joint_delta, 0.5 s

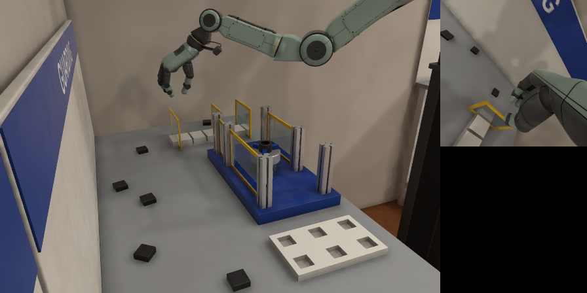R joints 27 44 67 8 -72 -38, 778 -322 222, 2 -29 -96, 99 10 -1, 26, tips 20 34 149, 27 79 150, 5 79 150, -16 80 145. Torso joints 765. Base. Camera 900 873 532, -20 -89 -41, -97 23 -4

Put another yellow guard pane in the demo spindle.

R517542296516666455500t500500500r500499501 B500500500
